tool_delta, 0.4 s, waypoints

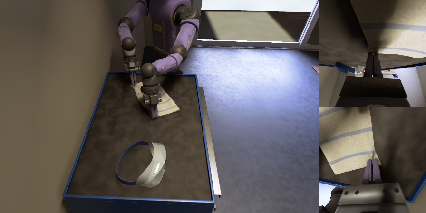R -116 660 916, 12 93 -35, -95 0 -30, 2. L -13 662 691, 14 88 -45, 96 0 29, 1. Camera 1640, 1 67 75, 100 -1 0

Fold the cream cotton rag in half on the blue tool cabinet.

R502498493500500500499 L496502493500500500499
